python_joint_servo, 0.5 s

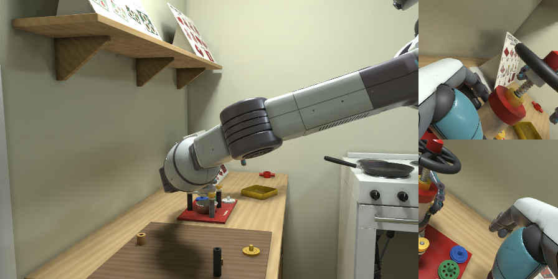R joints 82 65 -75 107 49 -46 41, 757 -315 195, 17 4 -98, 96 22 17, 119, tips 21 -14 152, 30 130 154, 6 130 154. L joints 90 22 -103 62 1 38 148, 784 -127 146, -48 -81 -34, -86 51 0, 68, tips 21 -14 153, 30 -102 155, 5 -102 155. Torso joints 520. Base. Camera 282 1089 457, 37 -92 -12, -93 -37 -1
right.servo_j([1.431, 1.132, -1.315, 1.861, 0.848, -0.795, 0.721])
right.gripper.move(0.119)
right.move_thumb(0.021, -0.014, 0.152)
right.move_index(0.030, 0.130, 0.154)
right.move_middle(0.006, 0.130, 0.154)
left.servo_j([1.574, 0.391, -1.803, 1.080, 0.009, 0.659, 2.584])
left.gripper.move(0.068)
left.move_thumb(0.021, -0.014, 0.153)
left.move_index(0.030, -0.102, 0.155)
left.move_middle(0.005, -0.102, 0.155)
torso.move(0.520)
base.move(0.000, 0.000, 0.000)

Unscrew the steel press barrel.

right.servo_j([1.431, 1.132, -1.314, 1.861, 0.849, -0.794, 0.720])
right.move_thumb(0.021, -0.013, 0.152)
left.servo_j([1.579, 0.355, -1.812, 1.005, -0.004, 0.756, 2.580])
left.gripper.move(0.065)
left.move_thumb(0.021, -0.016, 0.153)
left.move_index(0.030, -0.100, 0.155)
left.move_middle(0.005, -0.100, 0.155)
